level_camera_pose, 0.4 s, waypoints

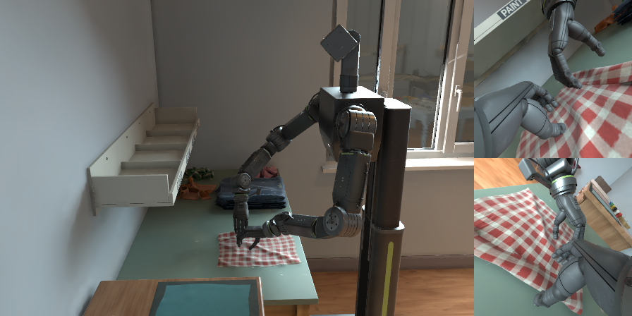R 13 831 1586, 0 100 9, 0 9 -100, 70, tips 13 -2 104, 18 80 105, 3 80 106, -10 81 102, -23 81 89. L 15 845 1479, -40 91 11, 88 42 -24, 30, tips 12 -18 105, 18 -60 105, 3 -60 105, -10 -61 103, -23 -63 92. Base. Camera 867, -1 31 95, 100 2 0
R503708647500600509500509400070t500500500i500500500m500500500r500500500l500500500 L504711620460591511588542476030t500500500i500500500m500500500r500500500l500500500 B500500500

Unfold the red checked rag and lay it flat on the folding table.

R503708647500600508499508400069r500499501 L504712620460591511588542476030m500499500
